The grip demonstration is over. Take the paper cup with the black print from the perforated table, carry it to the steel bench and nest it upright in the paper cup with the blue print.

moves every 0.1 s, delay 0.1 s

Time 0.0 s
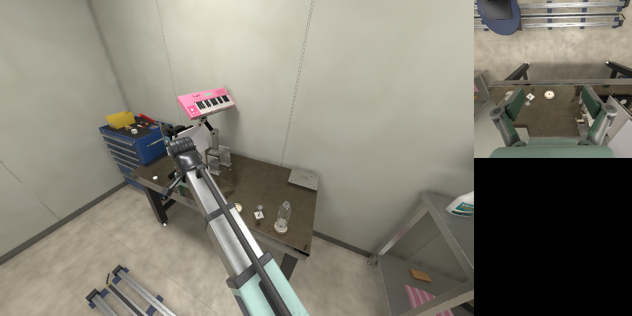C534 R456619360500600500410500544096e470572341

hold
R500501504500499500500
R499502510501498500500
R497505522502496500500
R496508536503493500500
R494512550505490500500
R493514561506488499500
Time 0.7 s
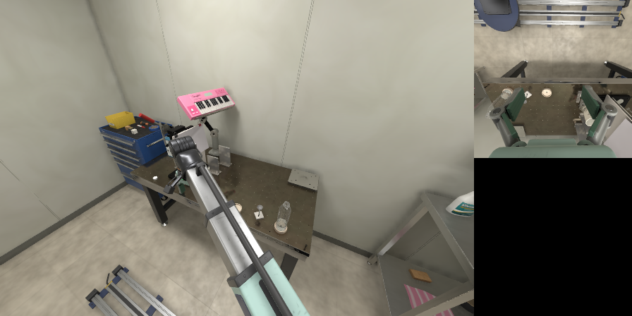C534 R456621366500600502409499541096e469573346

R492516567507487499500
R492516570507486500500
R492517570507486500500
R492516571507486500500
R492516570507486500500
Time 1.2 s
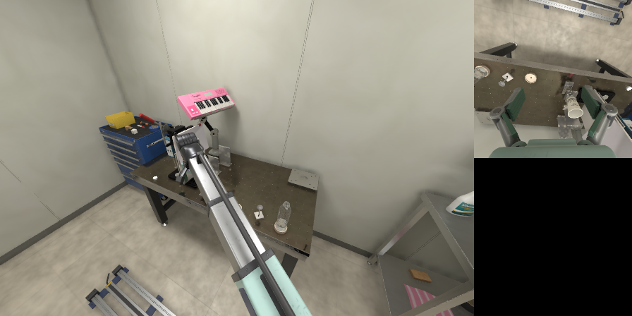C534 R453627393499600510403497523096e465578367

R492516571507486500500
R492516570507486500500
R492516571507486500500
R491516570507486499500
R492516571507486499500
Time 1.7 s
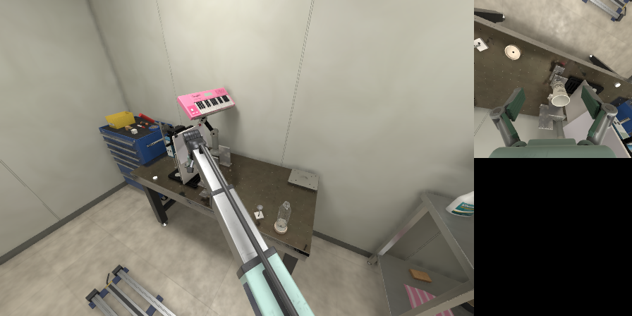C534 R449634425497598519400496500096e462585395

R492516570507486500500
R492517570507486500500
R492518569507486500500
R492518566507486500500
R493521556506488500500
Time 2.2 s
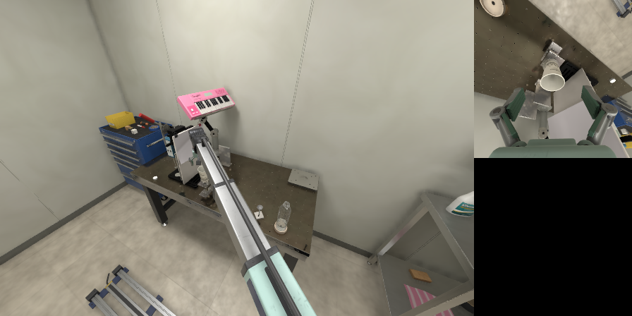C534 R446640451493596527402498482096e461590414

R495524543505490500500
R497524527504493500500
R498521513503495500500
R499514504502497500500
R500507500
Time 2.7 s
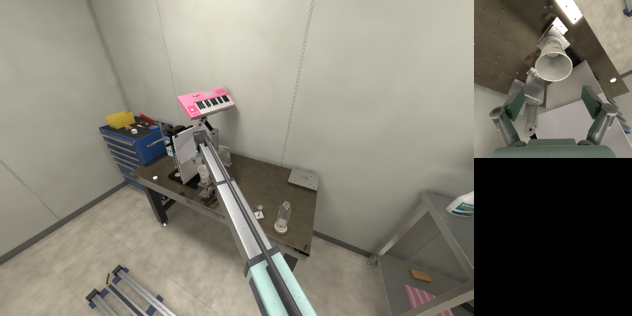C534 R444650468489594532405500469096e461599427

R500504500
hold
hold
hold
R500504498
R499510497
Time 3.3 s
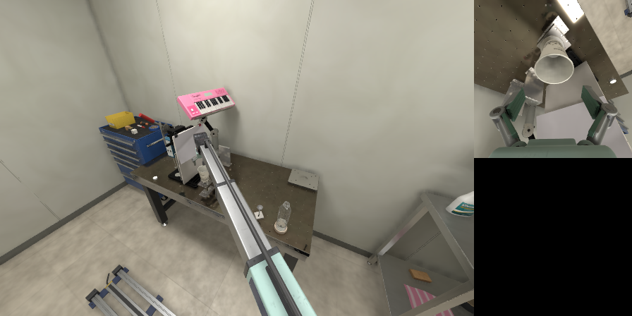C534 R444652468489594532406500467096e461601427

R499519495
R499526495
R499527496
R500525498
R500518499
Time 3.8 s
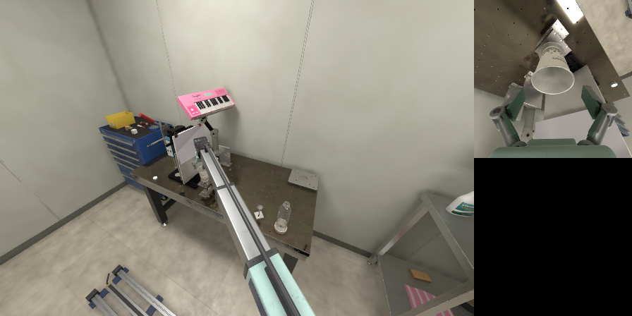C534 R444659467489594532406500467096e460608426

R500513500
R500506500
R500503500
hold
hold
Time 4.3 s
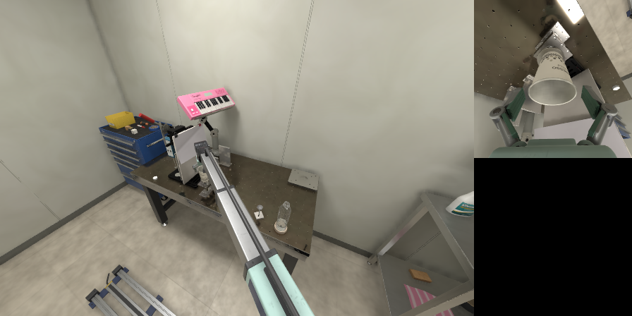C534 R444665466489594532406500467096e460613425

hold
R500500500500500500479
hold
hold
hold
hold
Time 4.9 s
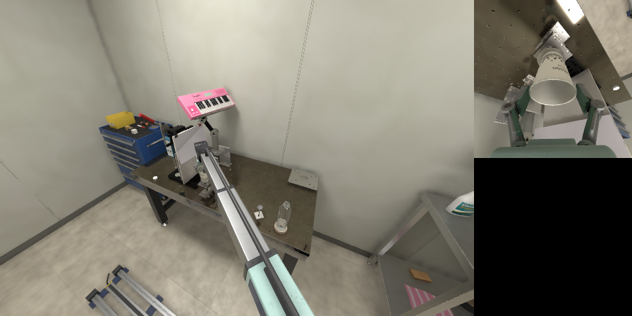C534 R444664466489594532406500467078e460613425

hold
hold
hold
R500497500
R500493500
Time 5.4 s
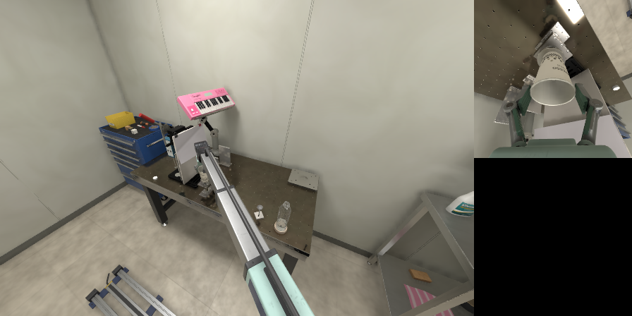C534 R444664466489594532406500467076e460613425

R500484500
R500476500
R500467500
R501459499
R505451497
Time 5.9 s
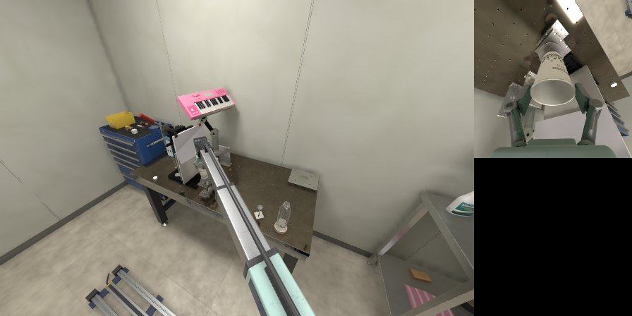C534 R444654466489594532406500467076e461604425

R511444493
R521445486
R531448478
R540456471
R547464467
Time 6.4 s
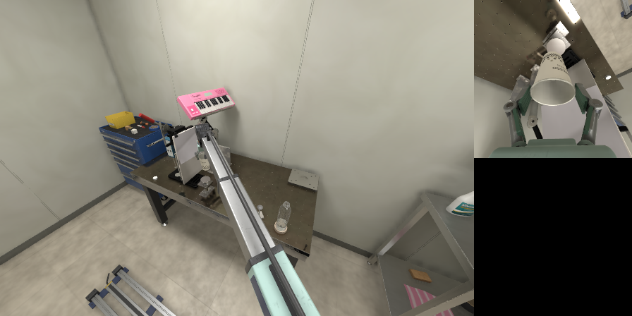C534 R453633460489594532406500467076e469585419

R551470465
R553476464
R554480463
R555484463
R553488463
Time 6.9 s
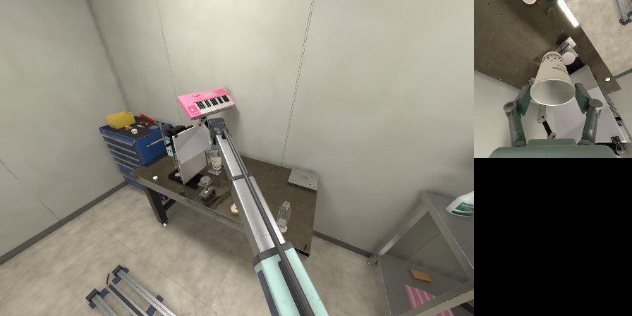C534 R474622445489594532406500467076e489576404

R550492465
R543495469
R537496475
R527498481
R518499488
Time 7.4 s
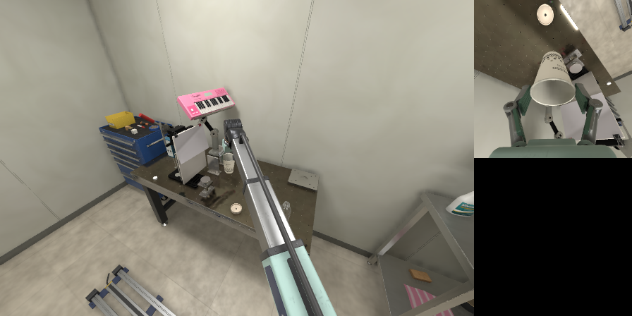C534 R492620433489594532406500467076e505574391

R510500494
hold
R501500499
hold
hold
B500499500
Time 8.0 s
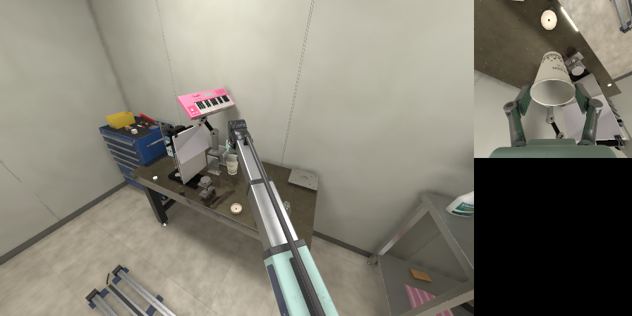C534 R494620431489594532406500467076e507574390

B500496498
B500492496
B500488494
B500483493
B499479491
